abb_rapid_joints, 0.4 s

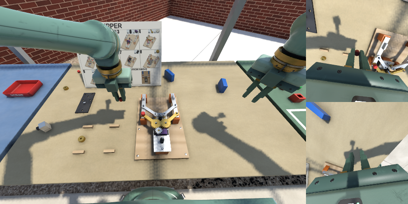R joints 131 72 -108 120 -116 116 -122, 423 -340 151, 0 0 -100, -76 -65 0, 19. L joints 126 30 -114 109 132 -88 99, 469 119 103, 0 1 -100, 1 -100 -1, 14. Torso joints 243. Base. Camera 183 -2 430, 62 -1 -78, -2 -100 0
T_ROB_R: MoveAbsJ [131.1,72.2,-107.9,120.0,-116.1,115.6,-122.0], vmax, fine, tool0;
T_ROB_R: g_MoveTo 18.9;
T_ROB_L: MoveAbsJ [126.2,30.1,-113.8,109.4,132.2,-87.6,98.6], vmax, fine, tool0;
T_ROB_L: g_MoveTo 14.3;
Set_torso [243.0];
Set_base [0.0,0.0,0.0];

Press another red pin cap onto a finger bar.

T_ROB_R: MoveAbsJ [131.0,72.2,-107.8,120.0,-116.0,115.5,-122.0], vmax, fine, tool0;
T_ROB_L: MoveAbsJ [126.5,17.3,-111.3,104.8,135.0,-85.5,105.0], vmax, fine, tool0;
T_ROB_L: g_MoveTo 6.4;
